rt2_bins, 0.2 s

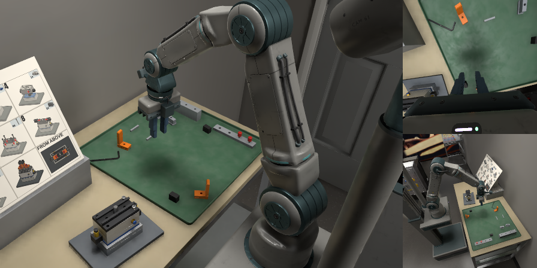R 505 -88 168, 2 -1 -100, -21 -98 1, 24. Base. Camera -101 662 922, 41 -67 -62, -81 -58 8

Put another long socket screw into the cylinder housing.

0 150 89 128 126 127 123 198 128 128 128
